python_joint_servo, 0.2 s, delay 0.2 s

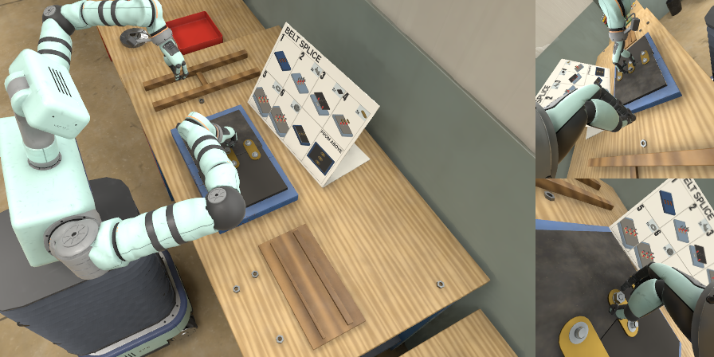R joints 111 43 -87 110 85 -81 105, 517 17 910, 0 -1 -100, 95 31 -1, 19, tips 13 18 104, 13 61 105, 6 37 62. L joints 71 95 -40 112 144 -79 -6, 471 271 1004, -1 1 -100, -42 91 1, 0, tips 11 -40 102, 18 -37 104, 3 -41 105. Torso joints 160. Base. Camera 290 -717 1887, 25 50 -83, 90 -44 0
right.servo_j([1.939, 0.756, -1.520, 1.928, 1.478, -1.406, 1.834])
right.gripper.move(0.019)
right.move_thumb(0.013, 0.018, 0.104)
right.move_index(0.013, 0.061, 0.105)
right.move_middle(0.006, 0.037, 0.062)
left.servo_j([1.242, 1.660, -0.707, 1.953, 2.509, -1.374, -0.108])
left.gripper.move(0.000)
left.move_thumb(0.011, -0.040, 0.102)
left.move_index(0.018, -0.037, 0.104)
left.move_middle(0.003, -0.041, 0.105)
torso.move(0.160)
base.move(0.000, 0.000, 0.000)

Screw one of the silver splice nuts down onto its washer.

right.servo_j([1.738, 0.851, -1.329, 1.782, 1.810, -1.017, 0.449])
left.servo_j([1.241, 1.660, -0.707, 1.952, 2.511, -1.375, -0.110])
left.move_thumb(0.014, -0.047, 0.099)
left.move_index(0.017, -0.033, 0.102)
left.move_middle(0.004, -0.037, 0.103)
